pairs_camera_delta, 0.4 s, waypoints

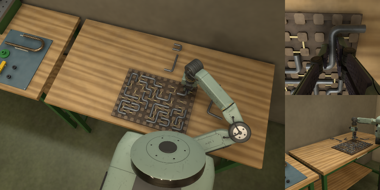R 260 -36 1385, 4 39 92, 96 25 -15, 13. Base. Camera 1332, -3 -39 -92

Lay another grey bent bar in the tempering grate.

position x=-12 y=+11 z=+7 rotation rx=+0.0 ry=+0.1 rz=+1.1 grip=-13 | base forward=+0 left=+0 turn_left=+0.0
